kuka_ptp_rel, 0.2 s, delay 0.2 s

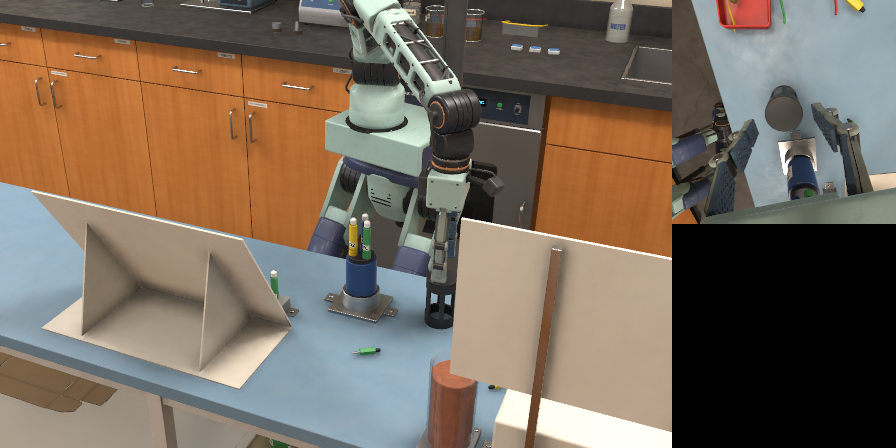R joints -25 49 37 74 -30 67 -46, 445 430 932, 0 0 -100, 94 34 0, 79. Torso joints 337. Camera 1574 1042 1691, -70 -53 -48, -60 80 -1

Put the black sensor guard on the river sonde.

PTP_REL {A1 0.14, A2 1.25, A3 -0.01, A4 0.78, A5 -1.06, A6 -1.67, A7 0.66}
GRIP(70.7)
